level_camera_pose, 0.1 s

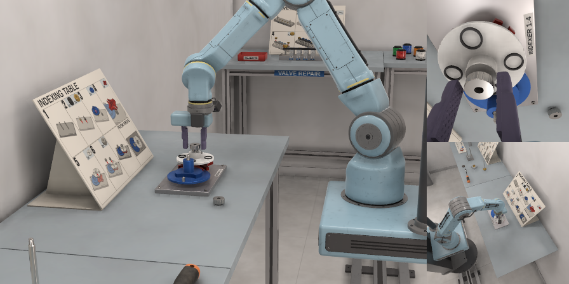R -42 497 1696, 0 100 1, 97 0 -23, 38. Base. Camera 1387, -1 28 96, 100 2 0
R490624674500600501597500477038 B500500500

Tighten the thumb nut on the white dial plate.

R489624676500600501597500524038
